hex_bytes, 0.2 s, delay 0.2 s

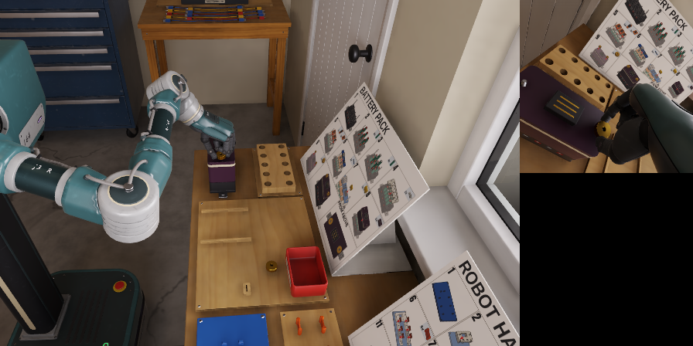R -87 638 813, 3 100 -1, 100 -3 9, 9, tips 12 31 124, 17 65 125, 7 45 69, -10 41 62, -21 41 56. Camera 758, 2 65 76, 100 -2 0

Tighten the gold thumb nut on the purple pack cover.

800800800800800800D2C7F77D18047FC8287FE800800800800800800800800800
